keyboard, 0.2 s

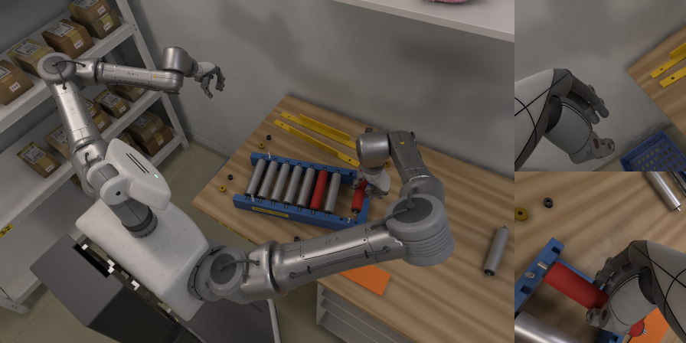R 212 983 616, -45 88 16, 83 48 -29, 26, tips 15 29 134, 26 71 135, 6 71 135, -11 47 60. L -269 880 1026, 0 100 0, -60 0 -80, 30, tips 15 -27 134, 26 -74 135, 7 -74 135, -11 -43 71. Base. Camera 1103, -10 80 59, 99 12 0

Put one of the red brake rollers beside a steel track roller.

R> d41 r5 s17 k1 e2 l3 x15
